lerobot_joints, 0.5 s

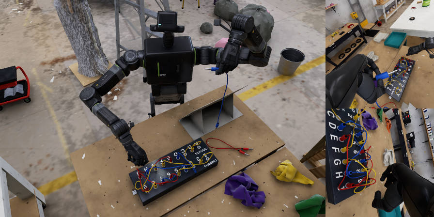R joints 70 49 -68 92 73 -53 -32, 581 -217 219, 38 -19 -91, 43 90 0, 17, tips 17 25 106, 17 69 108, 7 44 74, -10 40 66, -21 39 59. L joints 122 47 -58 92 105 -103 52, 372 183 635, -7 -33 -94, -98 22 0, 2, tips 17 -34 106, 18 -58 108, 7 -45 62, -10 -43 56, -22 -42 51. Torso joints 381. Base. Camera 1167 -92 1365, -64 2 -77, 7 100 -3
{"right_j1.pos": 70.5, "right_j2.pos": 49.0, "right_j3.pos": -68.4, "right_j4.pos": 91.9, "right_j5.pos": 73.3, "right_j6.pos": -53.4, "right_j7.pos": -32.0, "right_grip.pos": 17, "right_thumb_x.pos": 16.8, "right_thumb_y.pos": 24.6, "right_thumb_z.pos": 106.2, "right_index_x.pos": 17.0, "right_index_y.pos": 68.9, "right_index_z.pos": 107.8, "right_middle_x.pos": 6.5, "right_middle_y.pos": 43.6, "right_middle_z.pos": 73.8, "right_ring_x.pos": -9.6, "right_ring_y.pos": 40.4, "right_ring_z.pos": 66.0, "right_little_x.pos": -21.3, "right_little_y.pos": 39.3, "right_little_z.pos": 59.3, "left_j1.pos": 121.7, "left_j2.pos": 46.9, "left_j3.pos": -57.5, "left_j4.pos": 92.0, "left_j5.pos": 105.3, "left_j6.pos": -102.9, "left_j7.pos": 51.6, "left_grip.pos": 3, "left_thumb_x.pos": 17.1, "left_thumb_y.pos": -33.8, "left_thumb_z.pos": 105.8, "left_index_x.pos": 18.3, "left_index_y.pos": -57.8, "left_index_z.pos": 108.0, "left_middle_x.pos": 6.7, "left_middle_y.pos": -44.7, "left_middle_z.pos": 62.4, "left_ring_x.pos": -10.1, "left_ring_y.pos": -42.6, "left_ring_z.pos": 55.9, "left_little_x.pos": -21.9, "left_little_y.pos": -41.5, "left_little_z.pos": 51.1, "t1.pos": 380.7, "forward.pos": 0.0, "left.pos": 0.0, "turn_left.pos": 0.0}

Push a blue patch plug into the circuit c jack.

{"right_j1.pos": 70.4, "right_j2.pos": 49.0, "right_j3.pos": -68.5, "right_j4.pos": 91.9, "right_j5.pos": 73.2, "right_j6.pos": -53.2, "right_j7.pos": -31.9, "right_grip.pos": 18, "right_thumb_x.pos": 17.2, "right_thumb_y.pos": 23.9, "right_thumb_z.pos": 106.9, "right_index_x.pos": 17.5, "right_index_y.pos": 69.2, "right_index_z.pos": 107.9, "right_middle_x.pos": 6.5, "right_middle_y.pos": 43.7, "right_middle_z.pos": 73.4, "right_ring_x.pos": -9.6, "right_ring_y.pos": 40.4, "right_ring_z.pos": 66.0, "right_little_x.pos": -21.5, "right_little_y.pos": 39.4, "right_little_z.pos": 59.4, "left_j1.pos": 121.7, "left_j2.pos": 37.3, "left_j3.pos": -57.6, "left_j4.pos": 103.4, "left_j5.pos": 107.1, "left_j6.pos": -96.0, "left_j7.pos": 66.9, "left_grip.pos": 0, "left_thumb_x.pos": 19.1, "left_thumb_y.pos": -49.8, "left_thumb_z.pos": 96.8, "left_index_x.pos": 22.3, "left_index_y.pos": -40.9, "left_index_z.pos": 96.9, "left_middle_x.pos": 6.7, "left_middle_y.pos": -44.6, "left_middle_z.pos": 62.9, "left_ring_x.pos": -10.2, "left_ring_y.pos": -42.8, "left_ring_z.pos": 55.5, "left_little_x.pos": -21.5, "left_little_y.pos": -41.6, "left_little_z.pos": 51.3, "t1.pos": 381.5, "forward.pos": 0.0, "left.pos": 0.0, "turn_left.pos": 0.0}
